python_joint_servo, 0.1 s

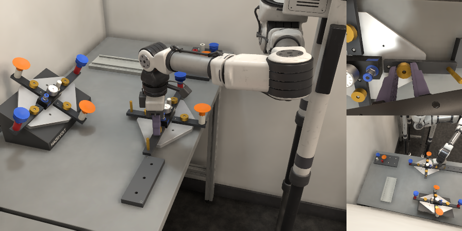R joints -102 100 95 128 -95 -80 -41, 537 233 902, 0 0 -100, -27 96 0, 23. Torso joints 646. Base. Camera 214 1105 1573, 25 -79 -56, -96 -29 -1
arm.servo_j([-1.777, 1.751, 1.662, 2.242, -1.655, -1.390, -0.722])
arm.gripper.move(0.023)
torso.move(0.646)
base.move(0.000, 0.000, 0.000)

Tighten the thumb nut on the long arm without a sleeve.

arm.servo_j([-1.781, 1.741, 1.655, 2.238, -1.660, -1.401, -0.235])
arm.gripper.move(0.000)
torso.move(0.645)
